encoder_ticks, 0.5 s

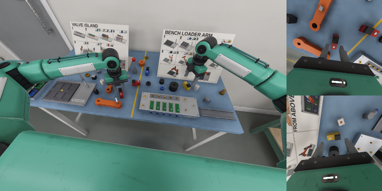R joints 76 39 -75 93 80 -97 116, 631 -213 82, -1 0 -100, -90 -43 1, 70. L joints 77 49 -83 117 81 -91 90, 506 205 63, 0 0 -100, 38 -92 0, 36. Torso joints 587. Base. Camera 129 10 548, 58 8 -81, 14 -99 0
2911,2496,1199,3104,2955,946,3370,70,2929,2605,1100,3380,2972,1011,3072,36,587,0,0,2048

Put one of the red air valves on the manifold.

2894,2494,1192,3097,2933,964,3379,70,2929,2605,1100,3380,2972,1011,3072,36,587,0,0,2048
